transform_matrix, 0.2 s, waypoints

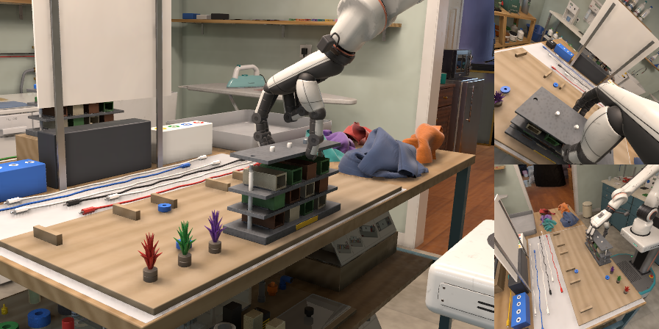R 520 55 1018, 2 -2 -100, 100 1 2, 79, tips 21 16 177, 34 117 178, 9 117 178, -14 61 79, -31 60 72. Base. Camera -74 975 1233, 59 -78 -23, -79 -61 3
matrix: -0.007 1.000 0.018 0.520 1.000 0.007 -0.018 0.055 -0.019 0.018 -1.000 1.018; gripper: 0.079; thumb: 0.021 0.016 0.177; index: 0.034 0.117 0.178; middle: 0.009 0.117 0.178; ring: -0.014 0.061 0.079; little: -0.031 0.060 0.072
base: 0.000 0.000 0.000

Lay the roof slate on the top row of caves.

matrix: -0.008 1.000 0.014 0.519 1.000 0.008 -0.019 0.055 -0.020 0.014 -1.000 1.016; gripper: 0.065; thumb: 0.022 0.038 0.174; index: 0.033 0.104 0.177; middle: 0.009 0.106 0.176; ring: -0.015 0.061 0.079; little: -0.031 0.059 0.073
base: 0.000 0.001 0.000
